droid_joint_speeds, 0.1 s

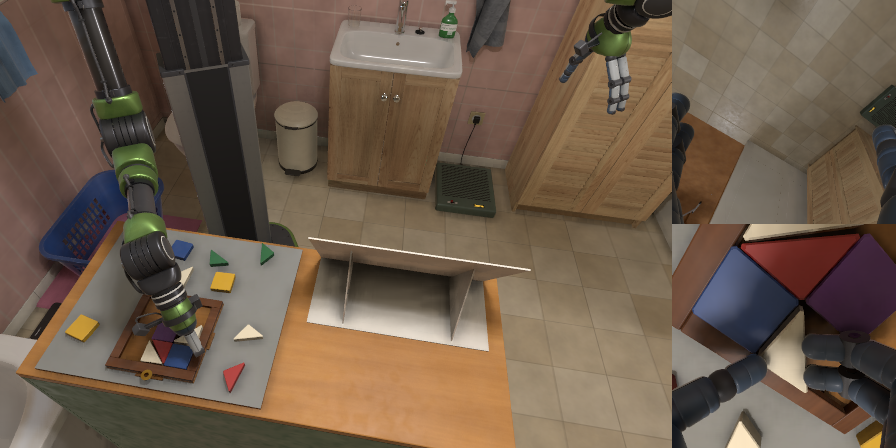R joints -1 14 77 12 -54 162, 620 -194 35, -1 0 -100, -96 -26 1, 22, tips 0 -20 129, 12 20 131, -12 20 131. L joints 45 90 0 -29 -110 -48, 546 752 415, 10 10 -99, -99 0 -10, 126, tips 0 75 145, 12 -74 147, -12 -74 147. Torso joints 781. Base. Camera 1108 -77 897, -60 26 -75, 36 93 3

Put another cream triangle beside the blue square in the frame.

[0.00, 0.00, 0.00, 0.00, 0.00, 0.00, 0.94, 0.000, -0.060, 0.039, 0.000, 0.049, 0.034, 0.000, 0.050, 0.025, 0.00, 0.00, 0.00, 0.00, 0.00, 0.00, 0.00, 0.000, 0.000, 0.000, 0.000, 0.000, 0.000, 0.000, 0.000, 0.000, 0.000, 0.000, 0.000, 0.00]
